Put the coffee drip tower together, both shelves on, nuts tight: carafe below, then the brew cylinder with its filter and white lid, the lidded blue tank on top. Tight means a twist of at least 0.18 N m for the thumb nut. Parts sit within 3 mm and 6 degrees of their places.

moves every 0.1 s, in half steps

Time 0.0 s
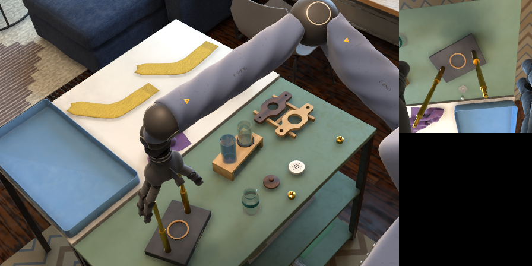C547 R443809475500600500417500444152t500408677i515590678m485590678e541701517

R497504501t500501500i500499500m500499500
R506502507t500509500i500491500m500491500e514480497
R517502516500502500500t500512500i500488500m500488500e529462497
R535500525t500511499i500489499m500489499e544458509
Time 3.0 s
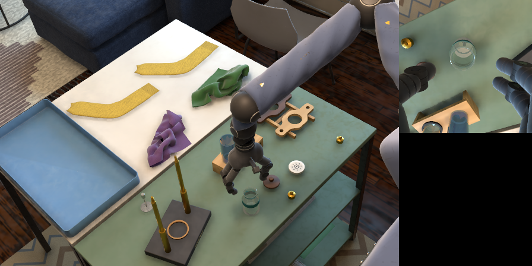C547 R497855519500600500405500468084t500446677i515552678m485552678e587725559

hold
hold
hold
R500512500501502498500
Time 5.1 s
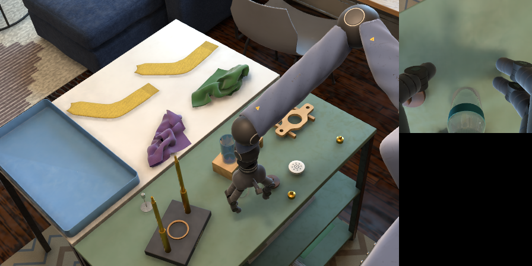C547 R499882519500600500405500469083t500447677i515552678m485552678e581743562

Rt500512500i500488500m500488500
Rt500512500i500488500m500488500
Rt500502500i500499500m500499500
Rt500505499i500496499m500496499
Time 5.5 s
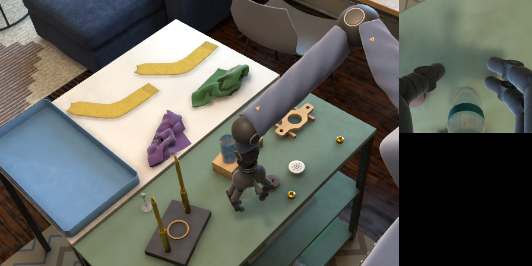C547 R499882519500600500405500469058t500459677i515540678m485540678e581743562

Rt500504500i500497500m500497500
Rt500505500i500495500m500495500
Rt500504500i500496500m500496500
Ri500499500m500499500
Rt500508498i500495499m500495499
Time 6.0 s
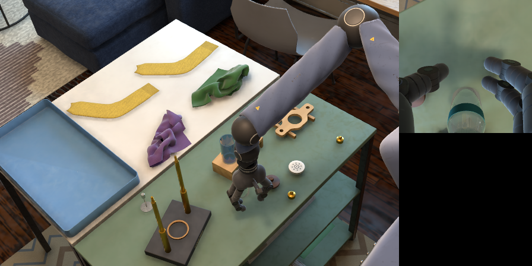C547 R499882519500600500405500469048t500465677i515535678m485535678e581743562

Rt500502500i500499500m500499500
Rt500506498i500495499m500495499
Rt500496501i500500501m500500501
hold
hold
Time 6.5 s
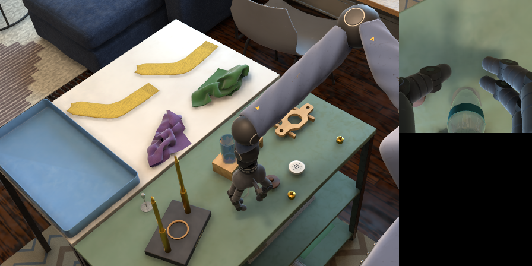C547 R499882519500600500405500469043t500467676i515533678m485533678e581743562

Rt500491500i500508500m500508500
R497502503t500483500i500516500m500516500
R495502507t500483500i500517500m500517500
R493504508
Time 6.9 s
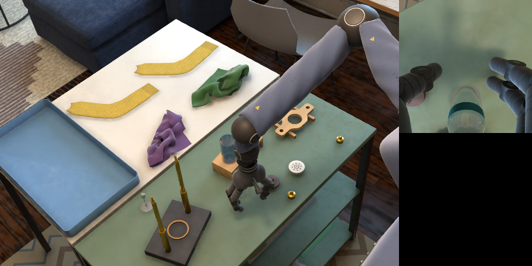C547 R499882520500600500405500469071t500452677i515546678m485546678e581743562

R493506508
R494504509
R494504510
R493504512
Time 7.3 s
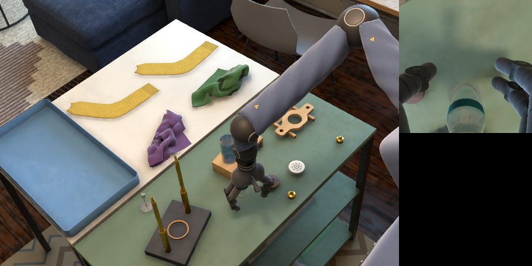C547 R498882521500600500405500469081t500448676i515551678m485551678e581743562

R492504514
R492504514
R491504516
R488504519
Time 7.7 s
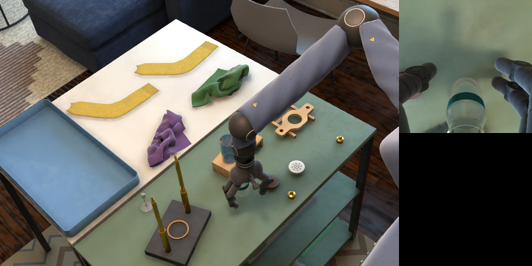C547 R497882524500600500405500469081t500448676i515551678m485551678e581744562

R487504521
R487504523
R485504526e506490500
R485504526e506488500
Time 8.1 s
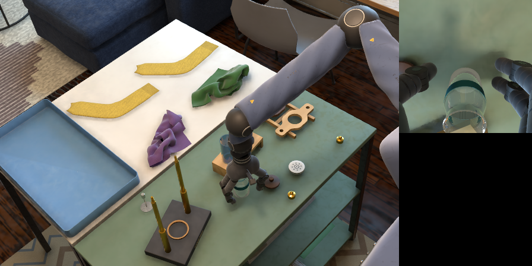C547 R494882529500600500405500469081t500448676i515551678m485551678e581744562

R487504527e508490501
R486504529e508492501
R486504525e506490500
R487502521
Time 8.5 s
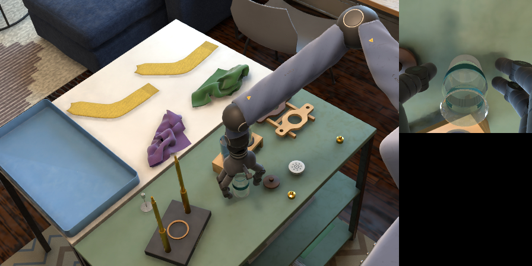C547 R492882535500600500405500469081t500448676i515551678m485551678e580744562

R490502513
R494504510
hold
hold
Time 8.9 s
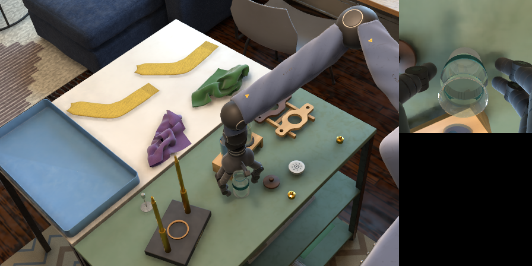C547 R491882537500600500405500469081t500447676i515551678m485551678e580744562

hold
Rt500509500i500492500m500492500
Rt500512500i500488500m500488500
Rt500512500i500488500m500488500
Rt500512500i500488500m500488500
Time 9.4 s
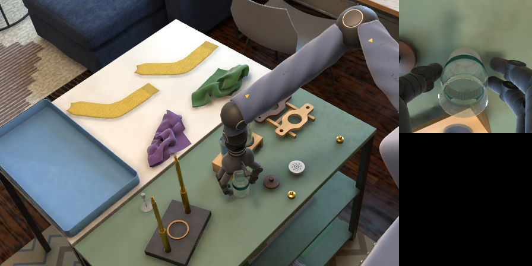C547 R491882537500600500405500469061t500458677i515541678m485541678e580744562

Rt500502500i500498500m500498500
Rt500507499i500495499m500495499
Rt500510497i500492498m500492498
Rt500514497i500490498m500489498
Ri500491498m500489498
Rt500513497i500489498m500488498
Rt500513497
